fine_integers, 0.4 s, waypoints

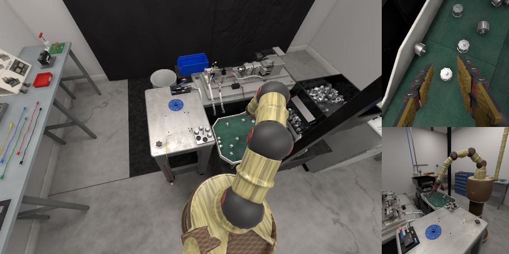R 556 -552 28, 20 -53 -82, -94 -35 0, 40. Base. Camera 45 162 1036, 50 -17 -85, -32 -95 0
55550,-55173,2757,22258,-15544,6951,4040,0,0,0

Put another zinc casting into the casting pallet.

55557,-55603,1140,22378,-15373,7075,4041,45,-28,-1
